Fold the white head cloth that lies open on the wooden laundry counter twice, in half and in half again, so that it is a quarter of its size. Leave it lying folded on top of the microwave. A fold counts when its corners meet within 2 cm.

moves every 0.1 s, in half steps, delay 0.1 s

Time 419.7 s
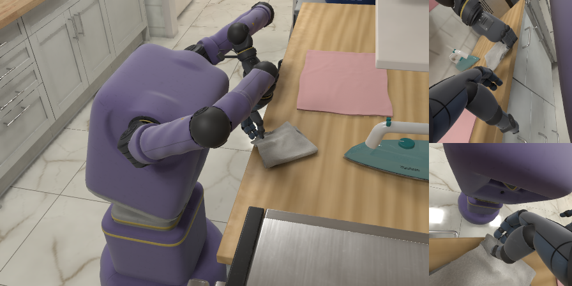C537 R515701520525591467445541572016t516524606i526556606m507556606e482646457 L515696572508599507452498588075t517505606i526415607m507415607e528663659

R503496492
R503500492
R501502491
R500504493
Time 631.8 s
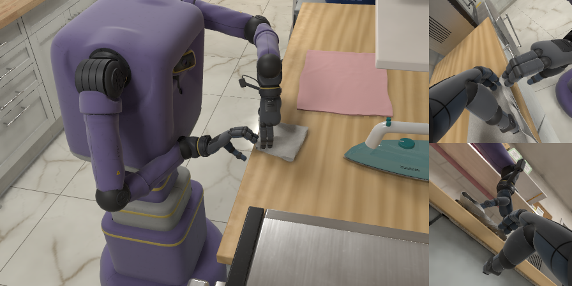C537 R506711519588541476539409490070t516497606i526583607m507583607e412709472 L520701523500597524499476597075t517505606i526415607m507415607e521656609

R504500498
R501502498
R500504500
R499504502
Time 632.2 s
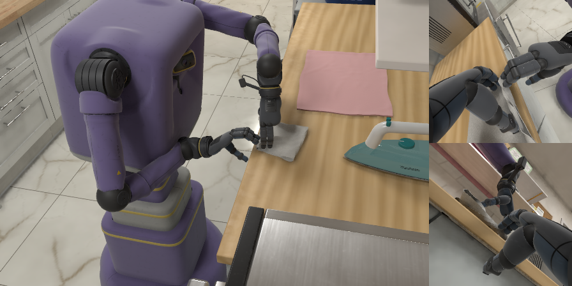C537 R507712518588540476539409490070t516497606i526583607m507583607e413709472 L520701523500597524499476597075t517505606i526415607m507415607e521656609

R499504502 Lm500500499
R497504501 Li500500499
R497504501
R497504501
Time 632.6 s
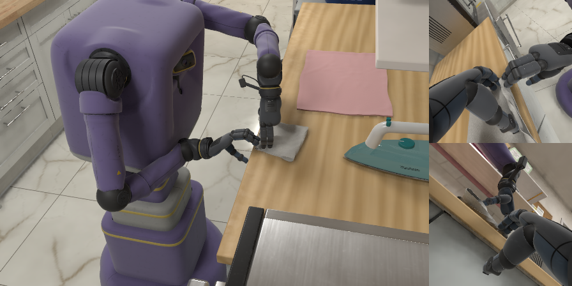C537 R507713518588540476539409490070t516497606i526583607m507583607e413710472 L520701523500597524499476597075t517505606i526414606m507414606e521656609

R499502502
R499500502
Li500500501m500500501
hold
hold
Ri500499500m500499500
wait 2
L498500503i500501500m500501500
L501496503
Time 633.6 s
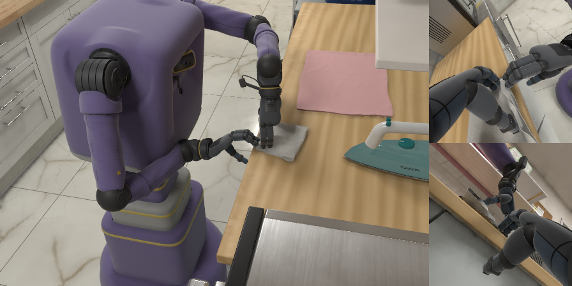C537 R507714518588540476539409490070t516497606i526583606m507583606e413710472 L520701524500597524499476597075t517505606i526414607m507414607e521656609

L503492502
L507488500
L514486497
L518490495m500499500
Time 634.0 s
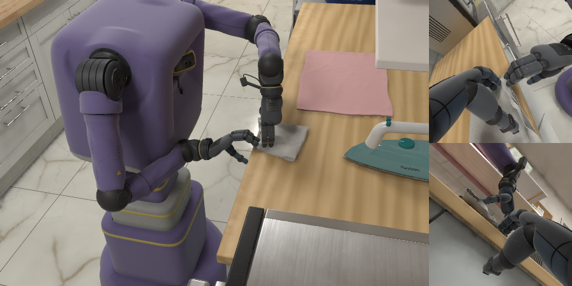C537 R507714518588541476539409490070t516497606i526583606m507583606e413710472 L522699523500597525499475597074t517505606i526415607m507415607e521655608

L517498496i500499500
L514506497
L507510500
L502510501
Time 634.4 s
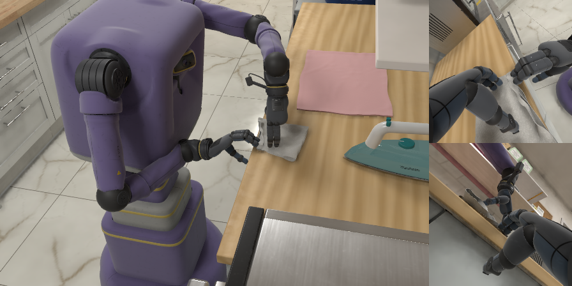C537 R507714518588541476539409490070t516497606i526583606m507583606e413710472 L525700522500597525500475597075t517505606i526414607m507414607e520655606

L502506501
L501506503
hold
hold
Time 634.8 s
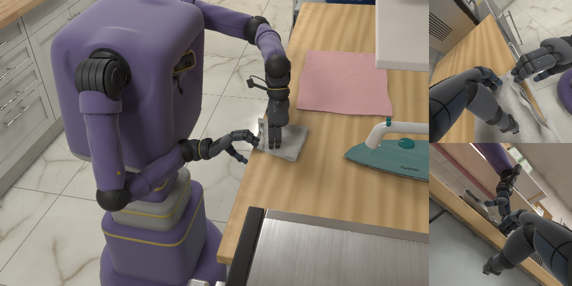C537 R507714518588541476539409490070t516497606i526583606m507583606e413710472 L526701522500597524500476597074t517505606i526415607m507415607e520656607

hold
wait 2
R499494502
R499490502
R500490500
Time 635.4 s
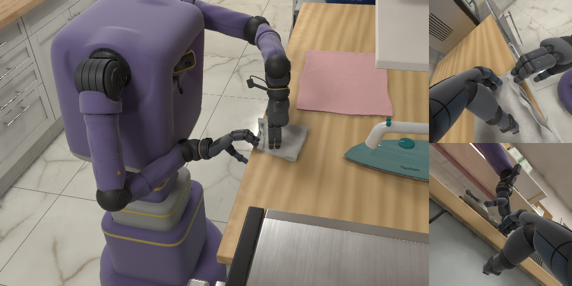C537 R507713518588541476539409490070t516497606i526583606m507583606e413710472 L526701522500597524500476597074t517505606i526415607m507415607e520656607

R500490500
R502490501
R504492500
R504492500
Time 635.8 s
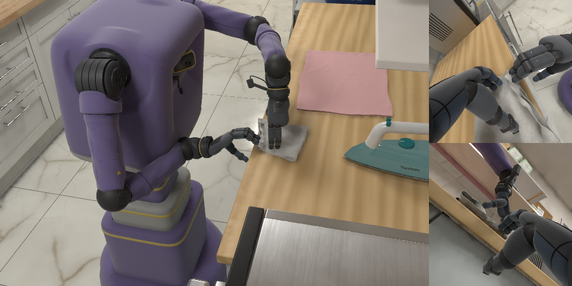C537 R508712518588541476539409490070t516497606i526583606m507583606e413710472 L526701522500597524500476597074t517505606i526415607m507415607e520656607

R504494500
R506496499
R507498497
R508498498 Li500498500
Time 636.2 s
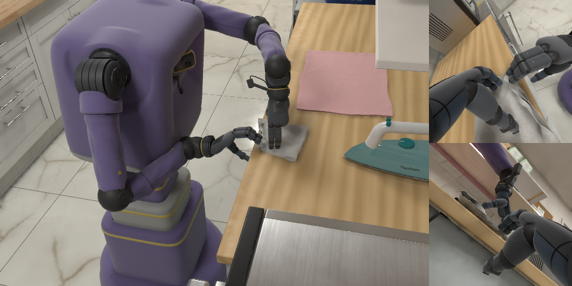C537 R509711518588541476539409490070t516497606i526583606m507583606e414710472 L526701522500597524500476597074t517505606i526415607m507415606e520656607

R507498500 Lm500498500
R504500500
R500502500
R500502500
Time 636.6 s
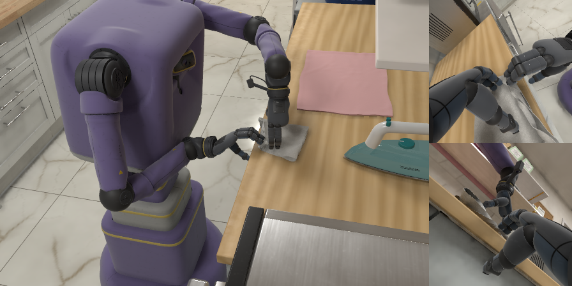C537 R511712518588541476539409490070t516497606i526583606m507583606e415710472 L526701522500597524500476597075t517505606i526415607m507415607e520656607

R500504500
R500506500
R499506502
R499506502
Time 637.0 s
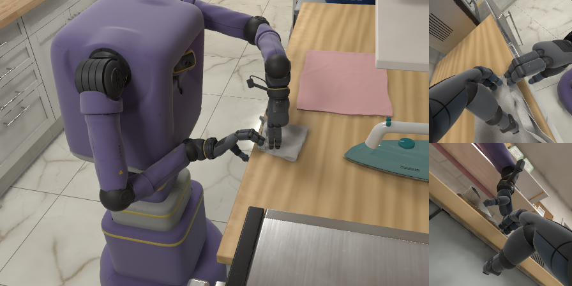C537 R511713517588540476539409490070t516497606i526583606m507583606e415710472 L526701522500597524500476597075t517505606i526415607m507415607e520656607

R497506501
R497504501
Ri500500501
Ri500499500
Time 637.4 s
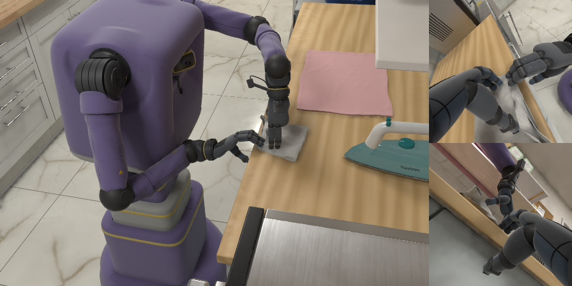C537 R511714518588540476539409490072t516497606i526584606m507584606e415710473 L526701522500597524500476597075t517505606i526415607m507415607e520656607

Ri500499500m500499500
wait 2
Ri500498500m500498500
R497498501
R492496502
R489498502i500498501m500498501
R488498504
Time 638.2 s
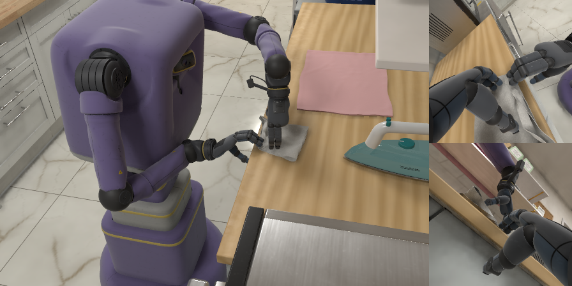C537 R510714518588541476539409490071t516497606i526583606m507583606e414710472 L526701522500597524500476597075t517505606i526415607m507415607e520656607

R490498505
R491496504i500498500m500500499
R491494504
R489494502i500500499m500501500
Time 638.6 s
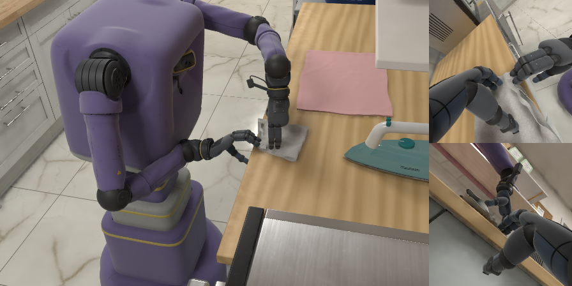C537 R508714518588541476539409490069t516497606i526582607m507582607e413710472 L526701522500597524500476597075t517505606i526415607m507415607e520656607

R489494502i500501500m500501500
R491494504
R492492505
R493490503
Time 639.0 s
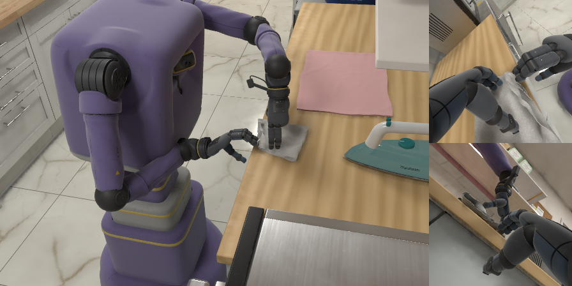C537 R506713519588541476539409490070t516497606i526583607m507583607e412710472 L526701522500597524500476597075t517505606i526415607m507415607e520656607

R493488503
R494490501
R498490499
R500488500
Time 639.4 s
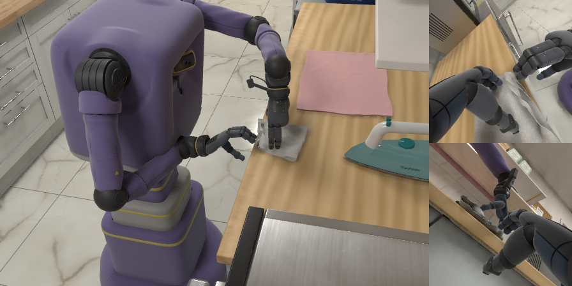C537 R505711519588541476539409490070t516497606i526583607m507583607e411710472 L526701522500597524500476597075t517505606i526415607m507415607e520656607

R502488501
R502488501
R500490500
R499492502
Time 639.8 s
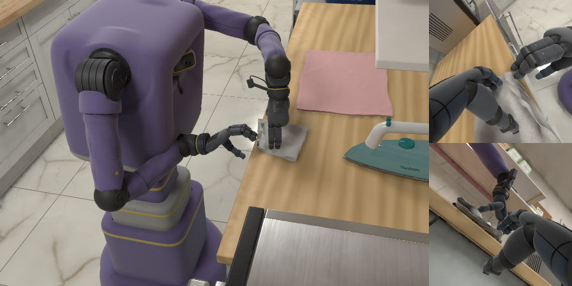C537 R505709519588541476539409490070t516497606i526583607m507583607e411710472 L526701522500597524500476597075t517505606i526415607m507415607e520656607

hold
hold
hold
R499494490498500503500e504494486 L498496503
R498488480496500507500e502490478 L499488502
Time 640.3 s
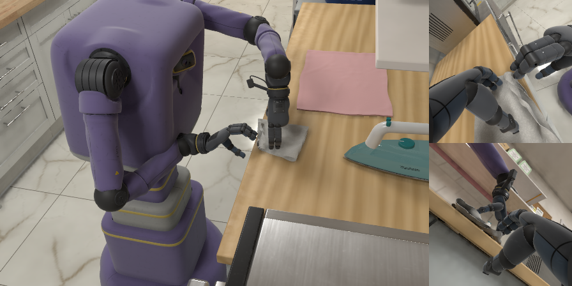C537 R505708519588541476540409490070t516497606i526583607m507583607e411709471 L526701522500597524500476597075t517505606i526414607m507414607e520656607

R498486477493500507500e498488477 L502484501
R498486480493500507500 L503482499i500501500m500501500
R506490480 L507486497
R515496481498502503500 L512494496
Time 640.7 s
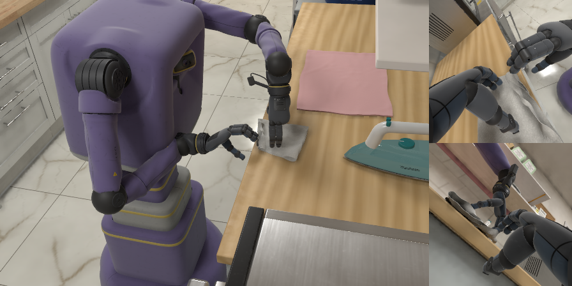C537 R506706514586544474544411494070t516497606i526583607m507583607e411707467 L527698522500597525499475597076t517505606i526414607m507414607e520654606

R519500481 L512502496
R520502484 L509508496
R517506487 L503510499
R513510491 L499510502
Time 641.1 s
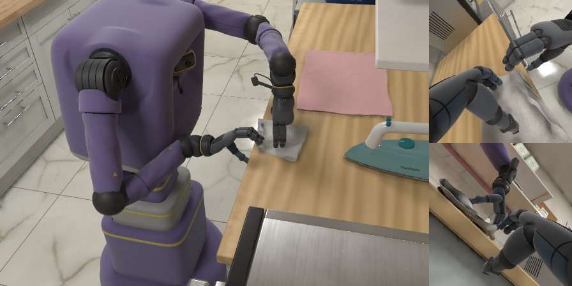C537 R510707510585545473545411494070t516497606i526583607m507583607e413706465 L529699521500597525500475597075t517505606i526414607m507414607e520654604

R508512495 L499508502
R503512499 L499506502
R502512501 L499506502
R501514503
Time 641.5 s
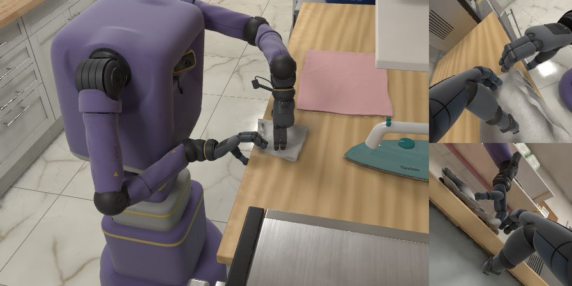C537 R512710509585545473545411494070t516497606i526583607m507583607e413706465 L529701520500597525500475597074t517505606i526415606m507415606e519655604

R499508502
hold
hold
R499504502
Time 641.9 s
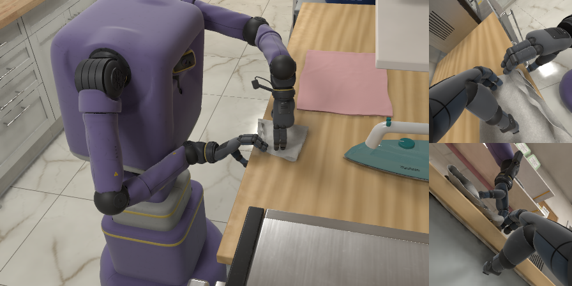C537 R512712509585545473545411494070t516497606i526583607m507583607e413706466 L529701520500597524500476597074t517505606i526415606m507415606e519655604

R499508502 Li500498500
R499508502 Lm500498500
R499506502
hold
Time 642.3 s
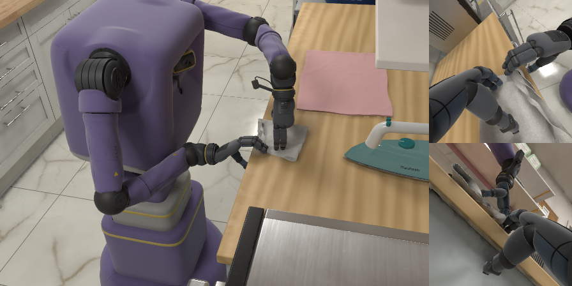C537 R512714509585545473545411494070t516497606i526583607m507583607e413707466 L529701520500597524500476597074t517505606i526415606m507415606e519655604

R499500502
hold
Lm500497500
Li500497500
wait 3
R499500502
hold
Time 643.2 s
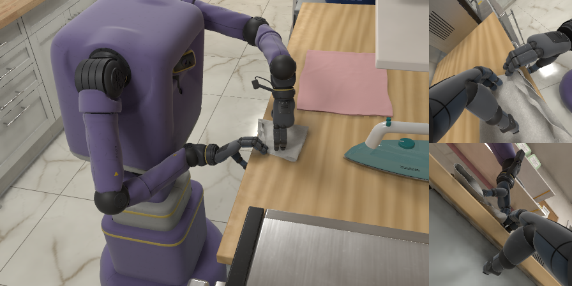C537 R512714509585545473545411494070t516497606i526583607m507583607e413707466 L529701520500597524500476597075t517505606i526414607m507414607e520655604

hold
hold
L498506503
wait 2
R500500500
hold
R499500502
hold
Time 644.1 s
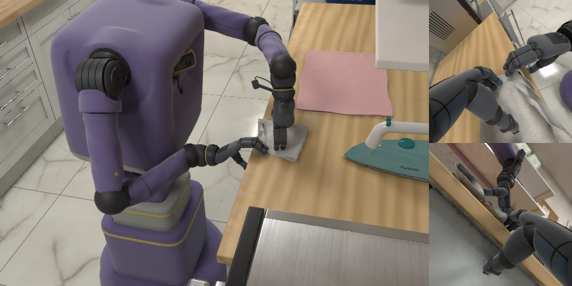C537 R512715509585545473545411494071t516497606i526583607m507583607e413707467 L529701520500597524500476597075t517505606i526414607m507414607e520655605

hold
hold
Ri500499500
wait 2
R498500499
R498502499
Ri500498500
R499500502
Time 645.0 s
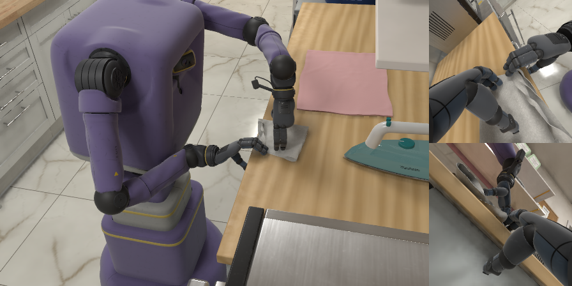C537 R512715509585545473545411494072t516497606i526584606m507584606e413707466 L529701520500597524500476597075t517505606i526414607m507414607e520655605

hold
Ri500497500
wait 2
R497500501i500496500
R495500504
R493500503
R492500505
R492500505i500495500
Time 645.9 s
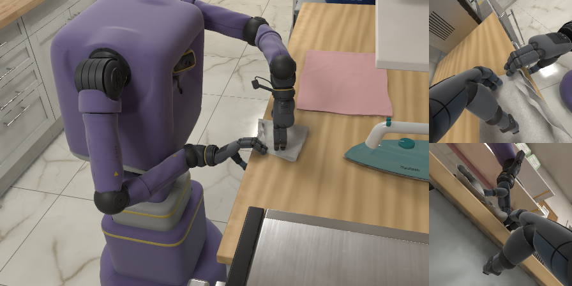C537 R511715509585545473545411494071t516497606i526584606m507584606e413707467 L529701520500597524500476597075t517505606i526414607m507414607e520655605

hold
R495500504
R496500502
hold
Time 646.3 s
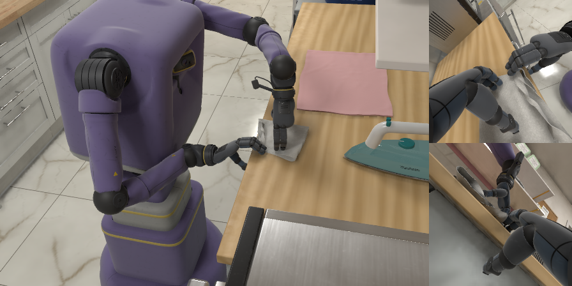C537 R511715510585545473545411494071t516497606i526584606m507584606e412707467 L529701520500597524500476597075t517505606i526414607m507414607e520655605

Ri500494500
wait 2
R496500502
R493500503 Li500499500
R493500503i500494500
R493500503
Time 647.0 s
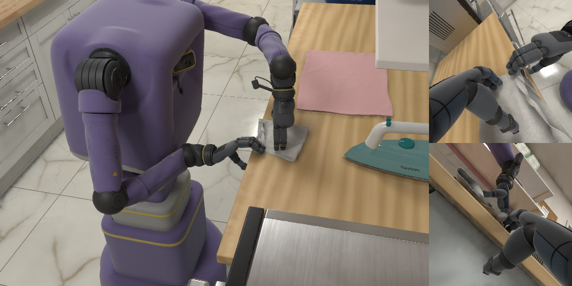C537 R510715510585545473545411494071t516497606i526584606m507584606e412707467 L529701520500597524500476597075t517505606i526414607m507414607e520655605

R491502504 Lm500498500
Ri500494500
hold
R496500502i500493501
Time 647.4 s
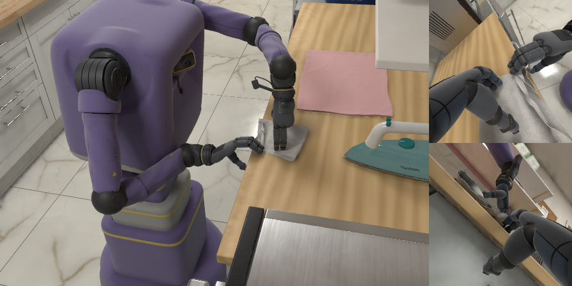C537 R509715510585545473545411494071t516497606i526583606m507583606e411707467 L529701520500597524500476597075t517505606i526415607m507415607e520655605

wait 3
R496502502i500493500
R493502503e504496493
R493504503e504496493
R496508502e501500498
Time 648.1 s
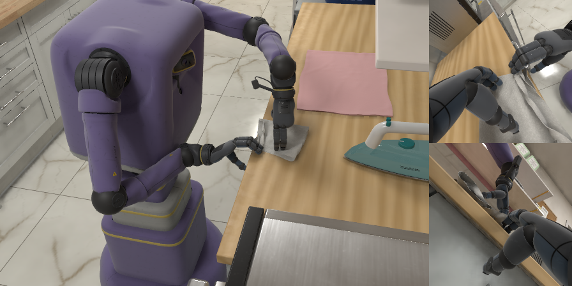C537 R508715510585545473545411494071t516497606i526584607m507584607e412706466 L529701520500597524500476597075t517505606i526415607m507415607e519655605

Re499502502
hold
Ri500491500
hold
Ri500490500
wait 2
R496496502i500489500
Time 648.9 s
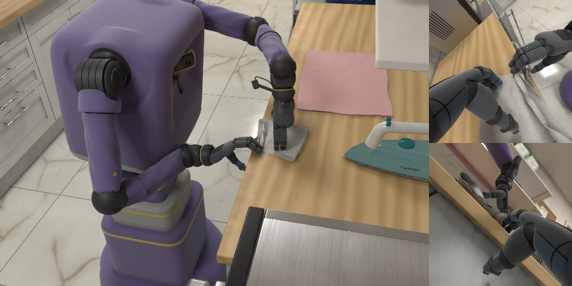C537 R508715510585544473545411494072t516497606i526585606m507585606e412707466 L529701520500597524500476597075t517505606i526415607m507415607e519655605

R497488501
R500480500
R504476500
R506474499i500499500
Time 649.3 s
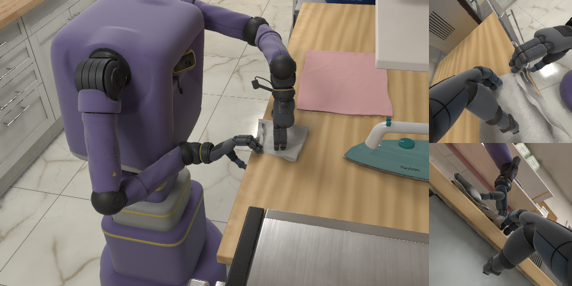C537 R509712510585545473546411494066t516497606i526579607m507579607e412706466 L529701520500597524500476597075t517505606i526415607m507415607e520656605

R504474500i500503500
R503474499i500504500
R500478500
R499486502
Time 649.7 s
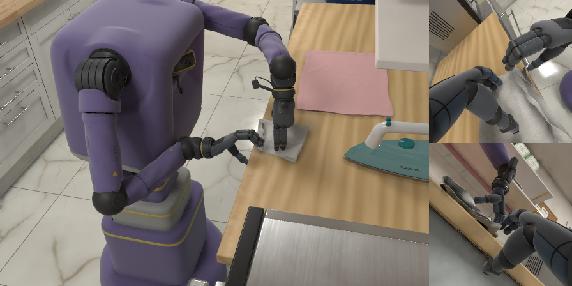C537 R509708510585545473546411494069t516497606i526582607m507582607e412706465 L529701520500597524500476597075t517505606i526415607m507415607e520655605

hold
hold
hold
R491498511507498497500
R484498521513498494500
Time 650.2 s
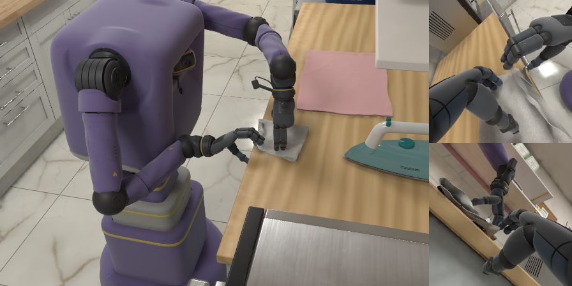C537 R509707510585545473545411494070t516497606i526583607m507583607e412706466 L529701520500597524500476597075t517505606i526415607m507415607e520655605

R482500524515500491500
R482502524514500492500
R480502520509500496500
R480502516
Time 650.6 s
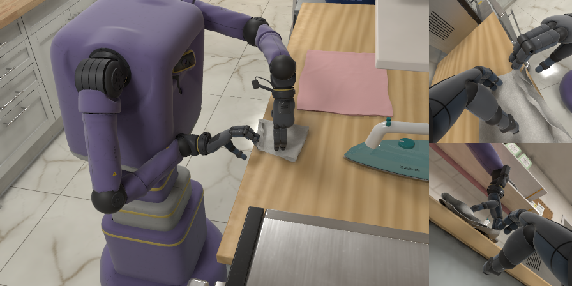C537 R506707515587543478541410485070t516497606i526583607m507583607e410708469 L529701520500597524500476597075t517505606i526415607m507415607e520655605

R481502514
R483502513
R490508508
R496514502
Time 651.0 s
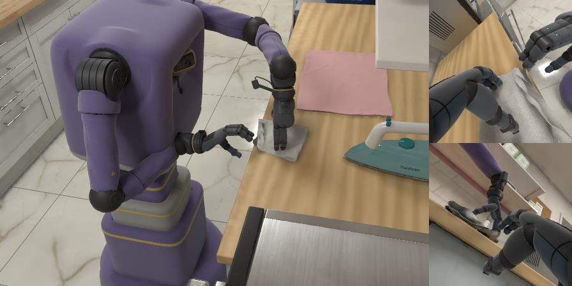C537 R502708518587544479541410483070t516497606i526583607m507583607e408709471 L529701520500597524500476597075t517505606i526415607m507415607e520655605

R500518500 Li500498499
R500516500 Lm500498499
R503508499
R506502499
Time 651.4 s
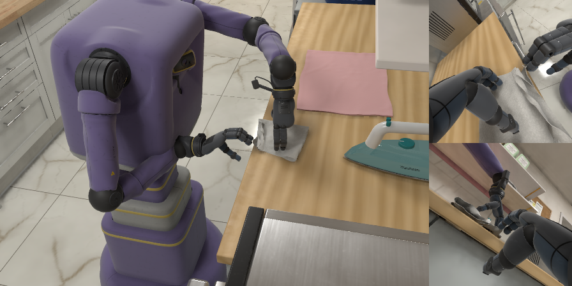C537 R502712518587544479541410483070t516497606i526583607m507583607e408709471 L529701520500597524500476597075t517505606i526414606m507414606e520656605

R507498500 L498504503i500499500
R507498500e512498496 Lm500499501
R506496499 Li500499501
R506494499
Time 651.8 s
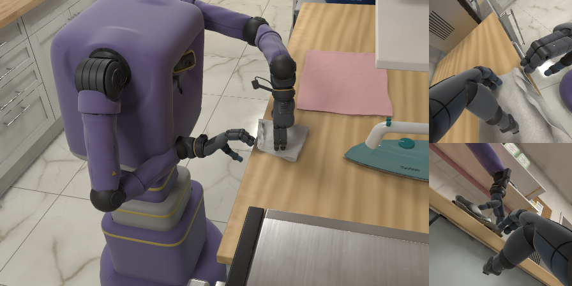C537 R504712518587543479541410483070t516497606i526583607m507583607e409709471 L529701520500597524500476597075t517505606i526414606m507414606e519655605

R506494499
R506494499
R506494499
R504494500
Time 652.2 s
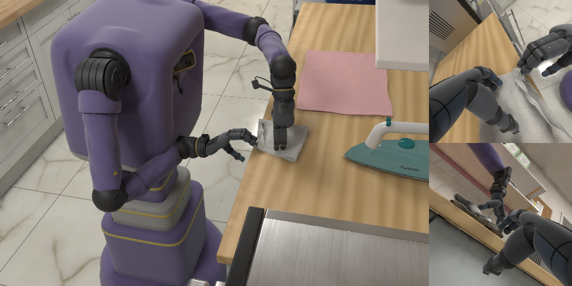C537 R505711517587544479541410483070t516497606i526583607m507583607e411709471 L529701520500597524500476597075t517505606i526415607m507415607e519655604

R506496499
R508496498
R508496498
R506496499
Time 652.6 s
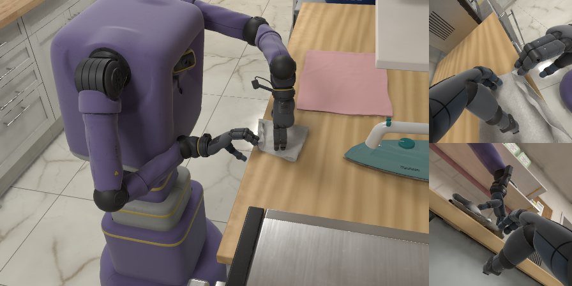C537 R507711517587544479541410483070t516497606i526583607m507583607e412709471 L529701520500597524500476597075t517505606i526415607m507415607e519655605

R503498499
hold
hold
hold
R499494502
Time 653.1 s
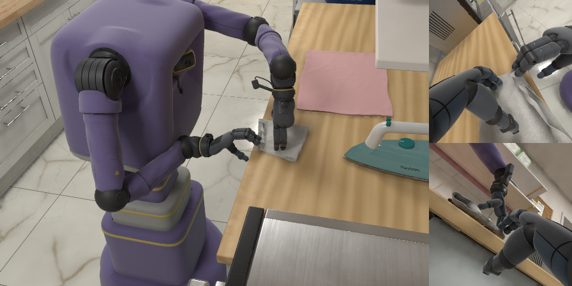C537 R508711517587544479541410483070t516497606i526583607m507583607e412709471 L529701520500597524500476597075t517505606i526415607m507415607e519655605

R500488500
R503486499
R503486499
R502486501
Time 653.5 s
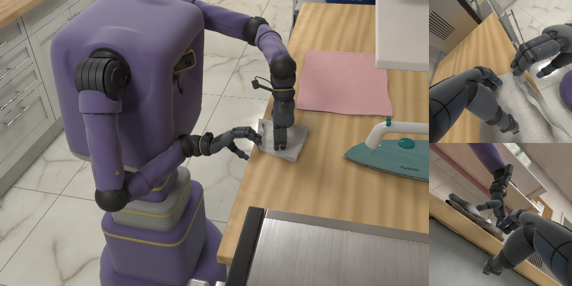C537 R508709516587543478541410483070t516497606i526583607m507583607e412709471 L529701520500597524500476597075t517505606i526415607m507415607e519655605

R500488500
R500492500
hold
R499496502
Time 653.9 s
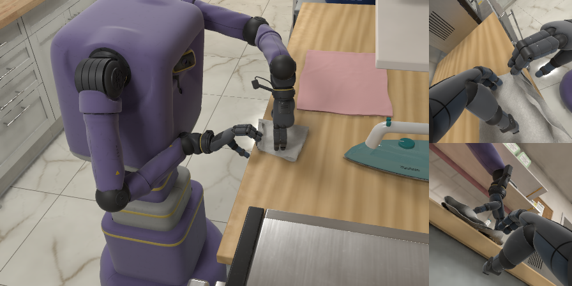C537 R509707516587544478541410483070t516497606i526583607m507583607e413709471 L529701520500597524500476597075t517505606i526415607m507415607e519655605

hold
hold
hold
R498500506495500492500
R498502511490500486500
